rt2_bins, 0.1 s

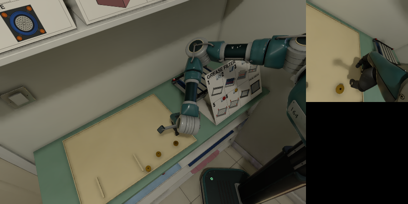R 437 -158 927, 0 0 -100, 23 -97 0, 24, tips 15 19 124, 15 74 125, 6 43 74, -10 40 66, -21 39 60. Base. Camera 479 275 1649, 8 -65 -76, -100 -5 -7

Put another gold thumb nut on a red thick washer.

0 127 137 124 128 128 138 190 128 128 128 128 128 128 128 128 128 128 128 128 128 128 128 128 128 128
